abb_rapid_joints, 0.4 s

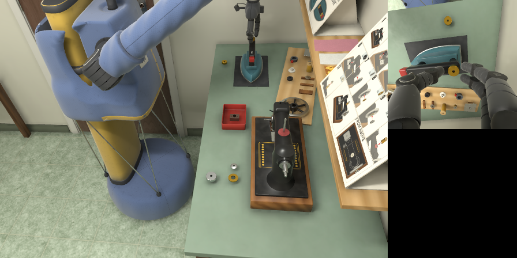R joints 127 -7 -105 96 -66 34 111, 594 291 941, 0 0 -100, 10 100 0, 37, tips 0 -30 177, 15 29 178, -15 30 178. Torso joints 481. Base. Camera 702 -1211 1801, -21 68 -70, 97 21 -9
MoveAbsJ [126.9,-7.0,-105.2,96.3,-65.7,33.9,111.3], vmax, fine, tool0;
g_MoveTo 36.7;
Set_thumb [0.0,-30.2,176.6];
Set_index [15.2,28.6,177.7];
Set_middle [-15.2,29.5,177.7];
Set_torso [481.1];
Set_base [0.0,0.0,0.0];

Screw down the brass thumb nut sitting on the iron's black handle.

MoveAbsJ [130.6,-8.0,-109.4,96.7,-59.3,36.7,69.7], vmax, fine, tool0;
g_MoveTo 37.6;
Set_thumb [0.0,-31.1,176.5];
Set_index [15.2,29.0,177.8];
Set_middle [-15.2,29.3,177.8];
Set_base [-0.1,0.1,0.0];
